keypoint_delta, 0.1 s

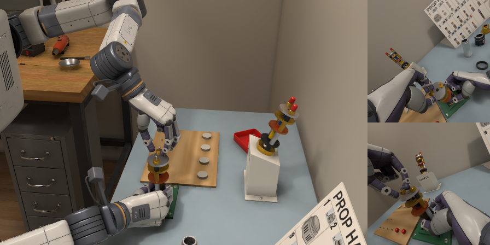R -57 611 744, 15 36 92, 99 -12 -12, 8, tips 22 30 124, 17 63 125, 6 43 72, -10 40 64, -21 39 58. L -56 509 769, 2 100 -2, -96 2 27, 16, tips 15 -31 124, 24 -62 126, 6 -62 125, -10 -41 65, -22 -39 59. Base. Camera 1475, 0 50 87, 100 -1 0

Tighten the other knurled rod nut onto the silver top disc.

R501511501492505499502505498t493499500i498500500m500500500r500500500l500500499 L502502498496500484507500519t500500500i500500500m500500500r500501501l500500500 B500500500
